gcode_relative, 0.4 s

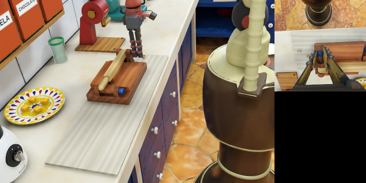R 466 105 120, 1 0 -100, -20 98 0, 22. Camera -206 1177 800, 45 -68 -58, -87 -48 -11

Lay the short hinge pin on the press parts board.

G91 G1 X-9.7 Y-2.3 Z-0.4 A0.0 B0.0 C0.0 S0.0
